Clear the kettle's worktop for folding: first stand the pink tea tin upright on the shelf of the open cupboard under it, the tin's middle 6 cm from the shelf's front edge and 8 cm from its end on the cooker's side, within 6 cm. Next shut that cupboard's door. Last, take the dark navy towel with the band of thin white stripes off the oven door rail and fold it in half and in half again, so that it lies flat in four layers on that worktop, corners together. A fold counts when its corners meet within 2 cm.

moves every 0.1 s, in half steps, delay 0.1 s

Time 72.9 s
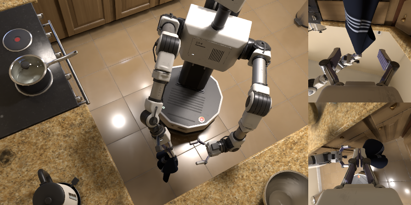C565 R545829338551569449414547478001e535754434 L577859346403500475525500403093e638784384

hold
hold
hold
hold
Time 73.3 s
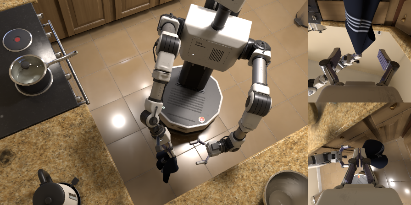C565 R545829338551569449414547478001e535754434 L577859346403500475525500403093e638784384

hold
hold
hold
hold
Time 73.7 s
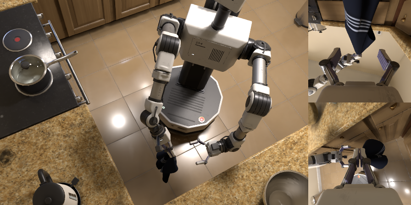C565 R545829338551569449414547478001e535754434 L577859346403500475525500403093e638784384

hold
hold
hold
hold
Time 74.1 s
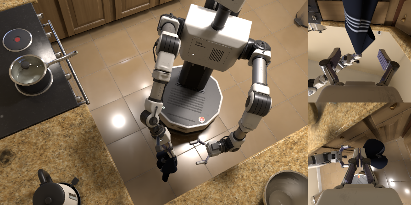C565 R545829338551569449414547478001e535754434 L577859346403500475525500403093e638784384

hold
hold
hold
hold
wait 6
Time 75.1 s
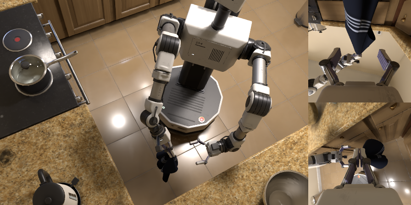C565 R545829338551569449414547478001e535754434 L577859346403500475525500403093e638784384

hold
hold
hold
hold
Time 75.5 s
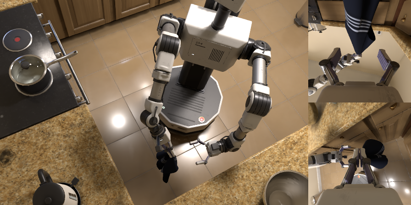C565 R545829338551569449414547478001e535754434 L577859346403500475525500403093e638784384

hold
hold
R499492504 L499504508465498493500
R501484506 L498510514427498485500
R502470510 L497514518410496480500
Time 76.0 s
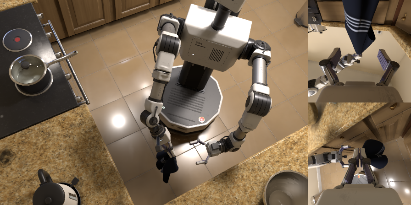C565 R545829338551569449414547478001e535754434 L577859346403499475525492404093e637784384

R504456515 L499514518412496482500
R503444519 L499514518412496482500
R503438519 L497514518410496482500
R505436519 L497514518410496482500
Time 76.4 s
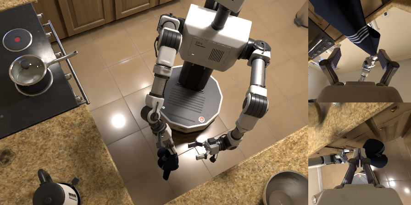C565 R546823340551569449414547478001e536749438 L577862349404496474523439424093e635789383

R505436519 L497514518410496482500
R505436519 L498518514412494482500
R505434521 L497520510409492484500
R505434521 L497522506409492488500
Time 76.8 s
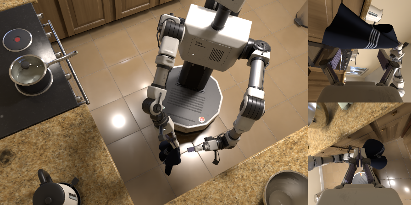C565 R547810343551569449414547479001e538742444 L576866352404492475514404477093e634794383

R505436519 L500524502410492490500
R504442517 L500526500410492492500
R504446517500498500500 L498528500410490492500
R502454514 L498528502410490492500
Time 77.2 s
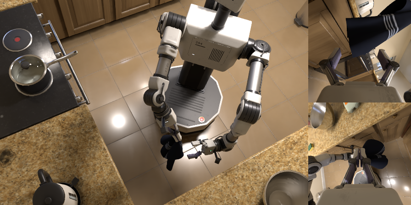C565 R548795347551569449414547479001e540737450 L576871353404482478505413548093e633804382

R502462512 L498528502410490492500
R503476509 L500526502410490492500
R503484507 L500526502414490493500
R501492504 L500516502446494494500
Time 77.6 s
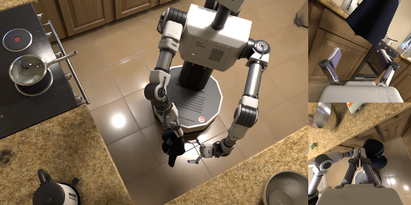C565 R548788349551569449414547478001e540735453 L575877353404475486497460592093e634815381

L500506502478498497500
hold
hold
hold
